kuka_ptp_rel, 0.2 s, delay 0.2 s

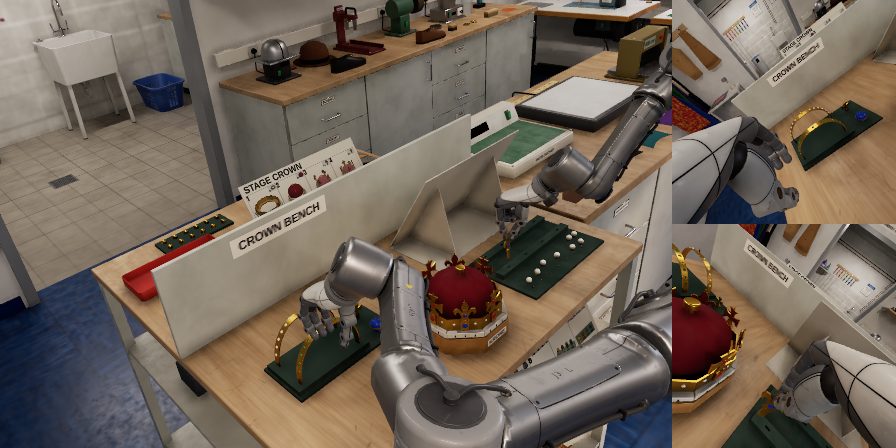R joints 101 66 -121 131 29 -48 104, 594 -164 1014, 6 1 -100, 97 22 6, 0, tips 18 46 134, 18 58 135, 7 49 68, -11 46 60. L joints 45 99 -47 129 67 -57 56, 568 425 1101, 0 0 -100, -100 0 0, 34, tips 14 -26 134, 25 -75 135, 7 -75 135, -11 -76 131. Torso joints 755. Base. Camera -81 898 1797, 68 -53 -50, -66 -74 -11

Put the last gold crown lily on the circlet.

R: PTP_REL {A1 0.77, A2 -2.23, A3 1.20, A4 1.45, A5 -0.25, A6 2.36, A7 -3.57}
L: GRIP(33.9)
